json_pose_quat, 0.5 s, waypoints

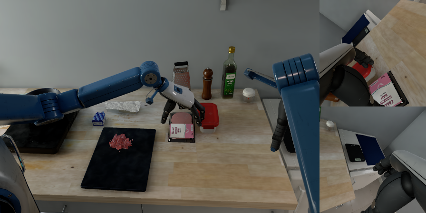R 832 -293 347, 0 0 -100, 100 0 0, 136, tips 21 -15 175, 30 148 177, 6 149 178, -18 150 173, -40 147 146. L 850 177 104, 10 10 -99, -70 71 0, 136, tips 21 14 176, 34 -145 178, 9 -148 178, -14 -57 94, -31 -56 85. Camera 151 -539 916, 51 63 -59, 76 -65 -4
{"right": {"position": [0.832, -0.293, 0.347], "rotation": [0.001, -0.707, -0.707, 0.001], "gripper": 0.136, "thumb": [0.021, -0.015, 0.175], "index": [0.030, 0.148, 0.177], "middle": [0.006, 0.149, 0.178], "ring": [-0.018, 0.150, 0.173], "little": [-0.040, 0.147, 0.146]}, "left": {"position": [0.850, 0.177, 0.104], "rotation": [0.066, -0.379, 0.922, 0.027], "gripper": 0.136, "thumb": [0.021, 0.014, 0.176], "index": [0.034, -0.145, 0.178], "middle": [0.009, -0.148, 0.178], "ring": [-0.014, -0.057, 0.094], "little": [-0.031, -0.056, 0.085]}}

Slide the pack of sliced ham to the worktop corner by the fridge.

{"right": {"position": [0.832, -0.293, 0.348], "rotation": [0.000, -0.707, -0.707, 0.001]}, "left": {"position": [0.844, 0.182, 0.026], "rotation": [0.065, -0.375, 0.924, 0.027], "gripper": 0.132, "thumb": [0.021, 0.011, 0.177], "index": [0.034, -0.142, 0.178], "middle": [0.009, -0.143, 0.178], "little": [-0.030, -0.056, 0.084]}}
